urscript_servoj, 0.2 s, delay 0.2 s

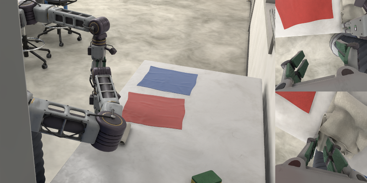R joints 71 27 -81 103 -106 93 103, 494 -12 25, -1 1 -100, -48 -88 0, 26. L joints 106 43 -99 102 -78 90 -154, 552 149 187, -1 0 -100, -54 -84 0, 95. Torso joints 375. Camera -47 -1269 889, 44 77 -46, 88 -47 5
servoj([1.2314, 0.4762, -1.4189, 1.7982, -1.8578, 1.6230, 1.7929]) # right
rq_move(196) # right
servoj([1.8418, 0.7477, -1.7252, 1.7832, -1.3694, 1.5631, -2.6879]) # left
rq_move(39) # left
set_torso([0.375])

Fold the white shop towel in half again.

servoj([1.2322, 0.4672, -1.4188, 1.7910, -1.8621, 1.6187, 1.7943]) # right
rq_move(237) # right
